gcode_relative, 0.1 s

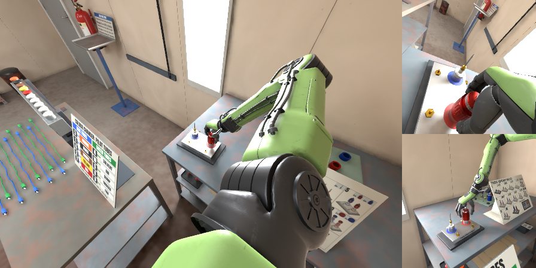R 372 -508 938, 0 1 -100, 94 -35 -1, 55, tips 15 12 124, 23 82 126, 7 82 125, -10 40 66. Base. Head -52 50. Camera 96 -62 1586, 40 -51 -77, -79 -61 0

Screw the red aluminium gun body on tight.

G91 G1 X-0.1 Y0.3 Z-0.7 A0.0 B0.1 C3.8 S55.7
